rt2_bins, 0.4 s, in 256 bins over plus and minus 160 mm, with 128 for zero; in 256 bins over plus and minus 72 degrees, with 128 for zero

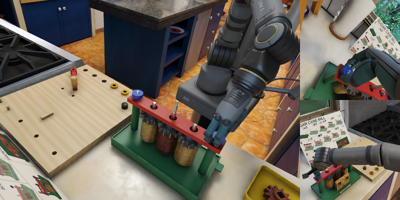R 502 206 159, 1 0 -100, 99 -15 1, 21, tips 13 21 104, 19 53 105, 3 55 105. Base. Camera 846 267 471, -63 -48 -61, -67 74 11

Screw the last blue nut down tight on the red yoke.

0 128 128 128 128 128 125 236 128 128 128 128 128 128 128 128 128 128 128 128
